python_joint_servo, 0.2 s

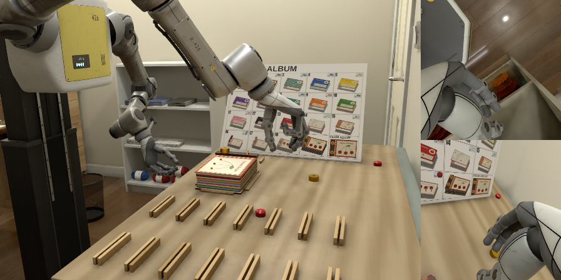R joints 101 35 -131 90 43 -13 90, 735 -52 937, -1 -1 -100, 84 54 -1, 37, tips 14 24 134, 26 77 135, 7 77 135, -11 44 71. L joints -14 51 -75 129 -35 -71 -93, 275 231 752, 94 0 -34, 34 0 94, 14, tips 16 -36 134, 25 -66 136, 6 -66 135, -11 -67 131. Torso joints 768. Base. Camera 915 -982 1198, -36 90 -25, 93 37 -4
right.servo_j([1.759, 0.619, -2.287, 1.565, 0.745, -0.233, 1.573])
right.gripper.move(0.037)
right.move_thumb(0.014, 0.024, 0.134)
right.move_index(0.026, 0.077, 0.135)
right.move_middle(0.007, 0.077, 0.135)
right.move_ring(-0.011, 0.044, 0.071)
left.servo_j([-0.240, 0.893, -1.308, 2.246, -0.618, -1.240, -1.619])
left.gripper.move(0.014)
left.move_thumb(0.016, -0.036, 0.134)
left.move_index(0.025, -0.066, 0.136)
left.move_middle(0.006, -0.066, 0.135)
left.move_ring(-0.011, -0.067, 0.131)
torso.move(0.768)
base.move(0.000, 0.000, 0.000)

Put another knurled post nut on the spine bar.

right.servo_j([1.746, 0.479, -2.464, 1.288, 0.858, 0.097, 1.451])
left.servo_j([-0.240, 0.893, -1.309, 2.245, -0.620, -1.240, -1.619])
